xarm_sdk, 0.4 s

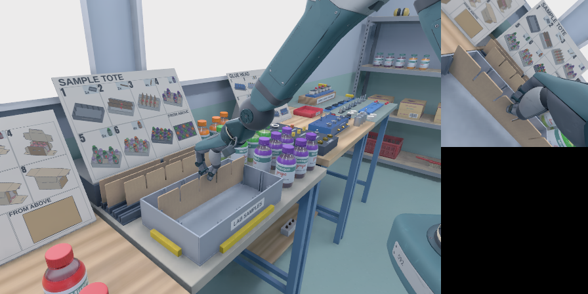R 479 -337 71, 4 -12 -99, 81 -57 10, 0, tips 14 40 124, 20 53 124, 4 52 125. Base. Camera 438 308 412, 1 -93 -37, -100 -2 3
arm.set_servo_cartesian([478.8, -336.6, 70.6, 174.3, 4.1, 54.5])
arm.set_gripper_position(0)
arm.move_thumb(13.9, 40.4, 123.8)
arm.move_index(19.6, 52.5, 124.3)
arm.move_middle(3.5, 51.8, 125.2)
base.move(0.0, 0.0, 0.0)

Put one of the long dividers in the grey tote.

arm.set_servo_cartesian([479.3, -336.3, 60.3, 174.2, 3.9, 54.7])
arm.move_thumb(14.3, 66.9, 111.5)
arm.move_index(19.6, 34.5, 116.3)
arm.move_middle(4.5, 39.8, 118.2)
